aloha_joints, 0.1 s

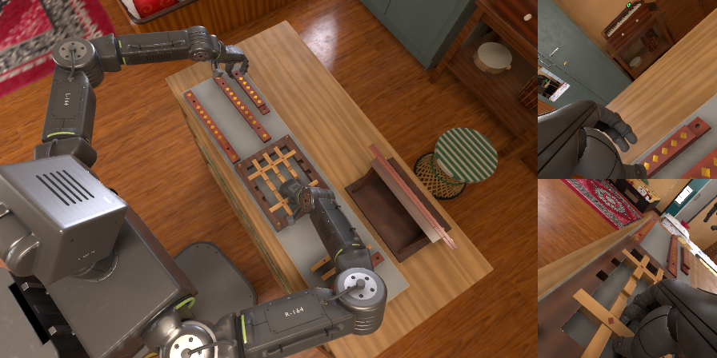R joints 89 32 -122 95 111 -27 -36, 473 -53 34, -4 -4 -100, 15 99 -5, 10, tips 11 29 105, 18 52 105, 3 51 102, -8 34 56, -18 33 50. L joints 90 60 -100 86 75 -45 26, 614 339 156, 0 0 -100, -99 14 0, 22, tips 12 -22 105, 19 -57 105, 5 -56 105, -8 -34 55, -17 -33 50. Torso joints 732. Base. Camera 215 -252 1041, 24 27 -93, 74 -68 -1
[1.566, 1.055, -1.746, 1.509, 1.308, -0.786, 0.446, 0.28, 0.012, -0.022, 0.105, 0.019, -0.057, 0.105, 0.005, -0.056, 0.105, -0.008, -0.034, 0.055, -0.017, -0.033, 0.050, 1.560, 0.555, -2.136, 1.655, 1.942, -0.471, -0.623, 0.12, 0.011, 0.029, 0.105, 0.018, 0.052, 0.105, 0.003, 0.051, 0.102, -0.008, 0.034, 0.056, -0.018, 0.033, 0.050, 0.732, 0.000, 0.000, 0.000]

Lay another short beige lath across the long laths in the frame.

[1.565, 1.055, -1.745, 1.507, 1.309, -0.786, 0.445, 0.27, 0.012, -0.021, 0.104, 0.019, -0.057, 0.105, 0.005, -0.056, 0.105, -0.009, -0.034, 0.055, -0.018, -0.033, 0.049, 1.559, 0.553, -2.137, 1.652, 1.942, -0.471, -0.622, 0.00, 0.012, 0.037, 0.103, 0.018, 0.049, 0.104, 0.003, 0.049, 0.101, -0.008, 0.034, 0.056, -0.018, 0.033, 0.051, 0.732, 0.000, 0.000, 0.000]
